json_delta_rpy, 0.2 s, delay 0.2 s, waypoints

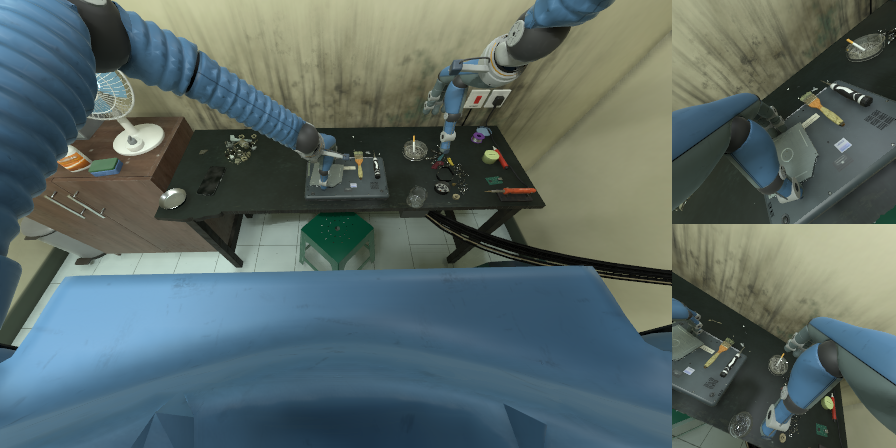R 700 -330 1050, 0 0 -100, 100 0 0, 154, tips 26 -17 196, 37 167 199, 7 168 200, -22 168 194. L 754 22 803, 2 -1 -100, -99 16 -2, 120, tips 27 -2 198, 42 -148 200, 11 -148 200, -18 -67 94. Camera 90 -3 1487, 51 -1 -86, -2 -100 0

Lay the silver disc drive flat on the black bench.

{"right": {"position": {"x": 0.7, "y": -0.2, "z": 0.1}, "rotation": {"roll": 0.0, "pitch": -0.1, "yaw": 0.0}}, "left": {"position": {"x": -3.4, "y": 10.8, "z": -1.3}, "rotation": {"roll": 0.4, "pitch": 0.5, "yaw": 6.2}, "grip": 0.69, "thumb": {"thumb_x": 0.3, "thumb_y": -2.7, "thumb_z": 0.3}, "index": {"index_x": -0.2, "index_y": 2.5, "index_z": 0.5}, "middle": {"middle_x": -0.1, "middle_y": 2.2, "middle_z": 0.1}, "ring": {"ring_x": 0.0, "ring_y": 0.0, "ring_z": -0.1}}}
